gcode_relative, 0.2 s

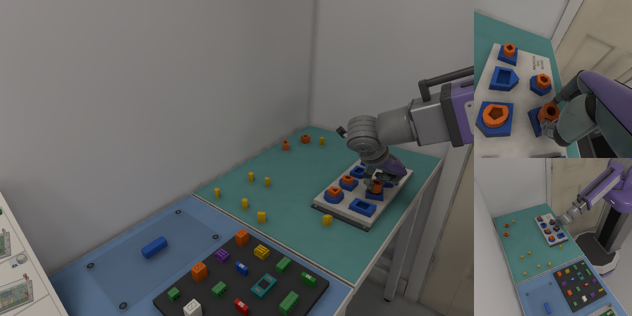R 500 -34 800, 16 -11 -98, -47 -88 2, 6, tips 15 30 121, 16 69 123, 7 32 70, -8 28 65, -17 31 57. Base. Camera 280 704 1272, 63 -62 -47, -72 -69 -6

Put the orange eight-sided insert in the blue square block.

G91 G1 X-0.5 Y-0.2 Z-3.5 A0.0 B0.0 C0.0 S0.0
